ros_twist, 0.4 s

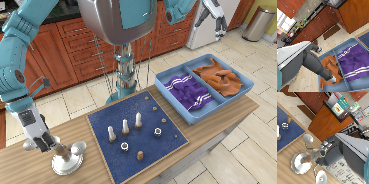R 334 -618 210, -2 -1 -100, 97 -23 -1, 36, tips 15 21 124, 24 72 125, 6 73 125. L 448 126 372, 0 0 -100, -100 0 0, 96, tips 15 12 123, 21 -106 124, 4 -106 125. Base. Camera 702 -559 713, -46 46 -75, 69 72 2

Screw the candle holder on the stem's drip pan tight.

right_twist: {linear: {x: 0.000, y: -0.005, z: 0.000}, angular: {x: 0.01, y: 0.01, z: 1.66}}
right_gripper: {position: 0.018}
right_thumb: {thumb_x: 0.000, thumb_y: 0.010, thumb_z: 0.000}
right_index: {index_x: 0.000, index_y: -0.014, index_z: 0.000}
right_middle: {middle_x: 0.000, middle_y: -0.004, middle_z: 0.000}
left_twist: {linear: {x: 0.000, y: 0.000, z: 0.000}, angular: {x: 0.00, y: 0.00, z: 0.00}}
left_gripper: {position: 0.096}
left_thumb: {thumb_x: 0.000, thumb_y: 0.000, thumb_z: 0.000}
left_index: {index_x: 0.000, index_y: 0.000, index_z: 0.000}
left_middle: {middle_x: 0.000, middle_y: 0.000, middle_z: 0.000}
cmd_vel: {linear: {x: 0.000, y: 0.000}, angular: {z: 0.000}}
